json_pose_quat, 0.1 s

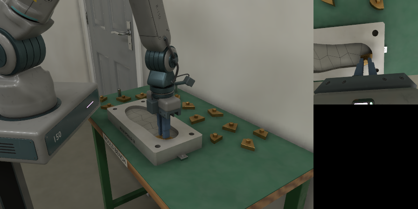R 412 95 839, 0 0 -100, 66 -75 0, 12. Base. Camera 531 -580 1231, -18 90 -40, 98 18 -4
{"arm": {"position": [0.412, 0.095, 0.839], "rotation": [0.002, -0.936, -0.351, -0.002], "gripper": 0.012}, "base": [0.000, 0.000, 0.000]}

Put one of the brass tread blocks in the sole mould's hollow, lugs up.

{"arm": {"gripper": 0.027}}
